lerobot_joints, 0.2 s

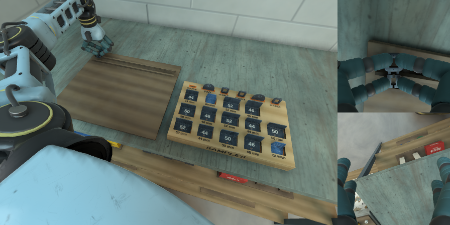R joints 102 91 -73 123 107 -114 -54, 332 -370 186, 0 0 -100, 0 100 0, 112, tips 19 -66 131, 19 66 131, -19 66 131, -19 -66 131. L joints 68 73 -63 49 -98 90 -84, 433 649 14, 0 0 -100, 52 -85 0, 2, tips 18 9 107, 19 -9 107, -19 -12 109, -19 12 109. Torso joints 576. Base. Head 36 56. Camera 110 43 464, 45 33 -83, 59 -81 0
{"right_j1.pos": 101.8, "right_j2.pos": 90.5, "right_j3.pos": -73.0, "right_j4.pos": 123.1, "right_j5.pos": 106.5, "right_j6.pos": -113.9, "right_j7.pos": -53.9, "right_grip.pos": 100, "right_thumb_x.pos": 18.6, "right_thumb_y.pos": -65.9, "right_thumb_z.pos": 131.1, "right_index_x.pos": 18.6, "right_index_y.pos": 65.7, "right_index_z.pos": 131.2, "right_middle_x.pos": -18.6, "right_middle_y.pos": 65.7, "right_middle_z.pos": 131.2, "right_ring_x.pos": -18.6, "right_ring_y.pos": -65.7, "right_ring_z.pos": 131.2, "left_j1.pos": 68.0, "left_j2.pos": 73.5, "left_j3.pos": -63.0, "left_j4.pos": 49.4, "left_j5.pos": -98.5, "left_j6.pos": 90.2, "left_j7.pos": -84.3, "left_grip.pos": 2, "left_thumb_x.pos": 18.4, "left_thumb_y.pos": 9.0, "left_thumb_z.pos": 107.1, "left_index_x.pos": 18.6, "left_index_y.pos": -9.0, "left_index_z.pos": 106.9, "left_middle_x.pos": -18.6, "left_middle_y.pos": -12.4, "left_middle_z.pos": 108.7, "left_ring_x.pos": -18.6, "left_ring_y.pos": 12.2, "left_ring_z.pos": 108.7, "t1.pos": 575.6, "forward.pos": 0.0, "left.pos": 0.0, "turn_left.pos": 0.0, "pan.pos": 36.0, "tilt.pos": 55.9}

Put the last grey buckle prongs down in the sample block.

{"right_j1.pos": 101.8, "right_j2.pos": 90.6, "right_j3.pos": -73.0, "right_j4.pos": 123.2, "right_j5.pos": 106.5, "right_j6.pos": -113.9, "right_j7.pos": -53.9, "right_grip.pos": 100, "right_thumb_x.pos": 18.6, "right_thumb_y.pos": -65.8, "right_thumb_z.pos": 131.2, "right_index_x.pos": 18.6, "right_index_y.pos": 65.7, "right_index_z.pos": 131.2, "right_middle_x.pos": -18.6, "right_middle_y.pos": 65.7, "right_middle_z.pos": 131.2, "right_ring_x.pos": -18.6, "right_ring_y.pos": -65.7, "right_ring_z.pos": 131.2, "left_j1.pos": 69.5, "left_j2.pos": 73.6, "left_j3.pos": -62.7, "left_j4.pos": 49.6, "left_j5.pos": -99.3, "left_j6.pos": 91.9, "left_j7.pos": -84.3, "left_grip.pos": 1, "left_thumb_x.pos": 18.4, "left_thumb_y.pos": 8.9, "left_thumb_z.pos": 107.2, "left_index_x.pos": 18.6, "left_index_y.pos": -8.9, "left_index_z.pos": 107.0, "left_middle_x.pos": -18.6, "left_middle_y.pos": -8.6, "left_middle_z.pos": 106.6, "left_ring_x.pos": -18.6, "left_ring_y.pos": 8.4, "left_ring_z.pos": 107.1, "t1.pos": 575.7, "forward.pos": 0.0, "left.pos": -0.1, "turn_left.pos": 0.0, "pan.pos": 36.0, "tilt.pos": 55.9}
